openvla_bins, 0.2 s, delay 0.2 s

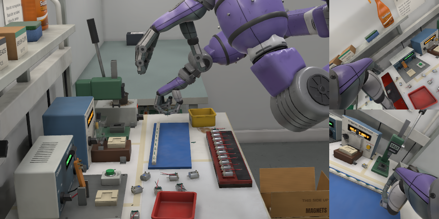R 8 21 1722, -3 99 17, -99 -5 12, 0, tips 17 39 106, 19 51 108, 7 44 67, -10 41 60. L 15 -87 1002, 2 96 28, 100 -1 -6, 96, tips 15 12 123, 21 -106 124, 4 -106 125, -13 -107 122. Base. Camera 570, -3 -96 -28

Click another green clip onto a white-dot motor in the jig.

154 132 111 128 126 128 0 128 128 128 128 128 128 128 128 128 128 128 128 128 128 128 128 128 128 255 128 128 128 128 128 128 128 128 128 128 128 128 128 128 128
